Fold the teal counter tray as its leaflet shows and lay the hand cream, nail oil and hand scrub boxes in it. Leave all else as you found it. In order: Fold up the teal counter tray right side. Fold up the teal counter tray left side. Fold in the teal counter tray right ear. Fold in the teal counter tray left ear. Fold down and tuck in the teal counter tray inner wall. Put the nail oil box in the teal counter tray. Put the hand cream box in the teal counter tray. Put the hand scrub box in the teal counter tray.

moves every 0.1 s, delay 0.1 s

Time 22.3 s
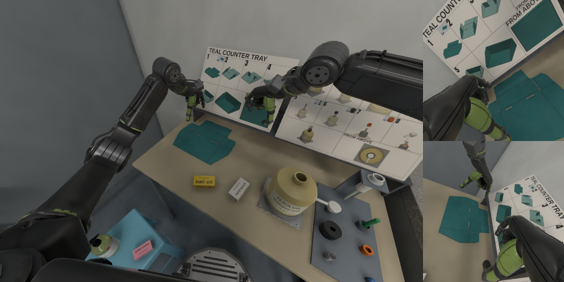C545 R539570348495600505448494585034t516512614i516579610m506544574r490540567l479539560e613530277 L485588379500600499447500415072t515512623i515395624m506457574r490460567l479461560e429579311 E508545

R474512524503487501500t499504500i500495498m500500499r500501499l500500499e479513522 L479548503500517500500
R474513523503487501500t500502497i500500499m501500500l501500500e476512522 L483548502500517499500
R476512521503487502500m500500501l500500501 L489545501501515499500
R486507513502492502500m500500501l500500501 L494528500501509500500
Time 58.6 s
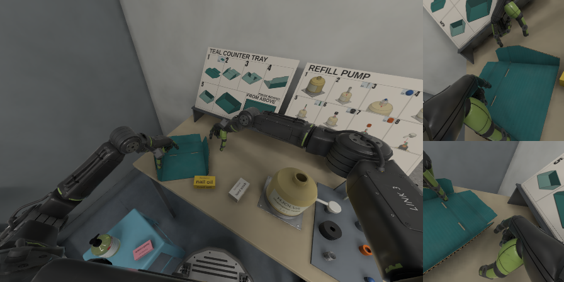C545 R508620365475595484446500584052t515501625i515593625m507543574r490540566l479539559e585561298 L457620344503600502453503412072t515512623i515394624m506456575r490460567l478461560e394599271 E508545

L500507495498483501500
L501507495499483502500
L501505495499487502500
hold
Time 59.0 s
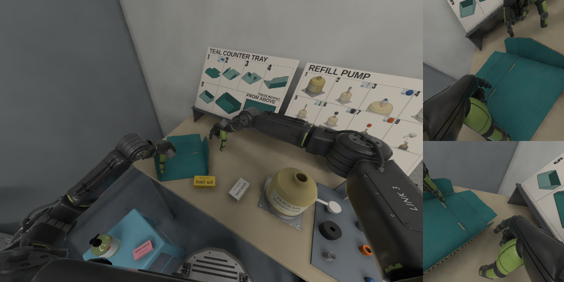C545 R508620365475595484446500584052t515501625i515593625m507543574r490540566l479539559e585561298 L456624342501600500480500402072t515512623i515394624m506456575r490460567l478461560e398603270 E508545

L501500499500499500500
hold
hold
hold
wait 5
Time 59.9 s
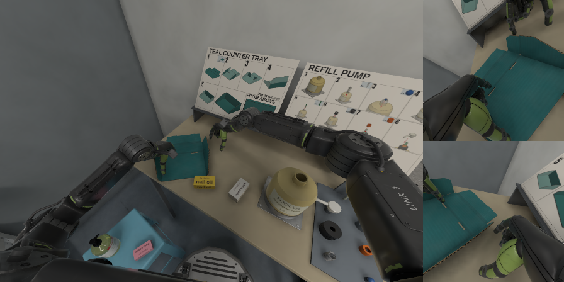C545 R508620365475596484446500584052t515501625i515593625m507543574r490540566l479539559e585561298 L456624341501600500483500402072t515512623i515394624m506456575r490460567l478461560e399604270 E508545

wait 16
R498512499 L505509500
R493523499500501500500 L508520501500501500500
R485518499 L506524500
R478505501500499500500 L502521499
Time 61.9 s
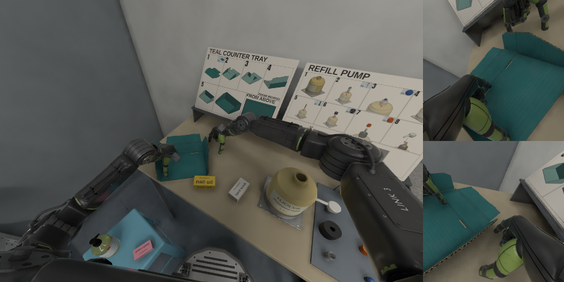C545 R506627365475595484447500585052t515501625i515593625m507543574r490540566l479539559e583564298 L458630342501600500482500402072t515512623i515394624m506456575r490460567l478461560e400606269 E508545

R478499501501493500500 L501515497
R481498500501486500500 L500515496499500501500
R483493498502483498500 Lt502497501
R485486494504483495500i501500500 Lt503497501i502499500
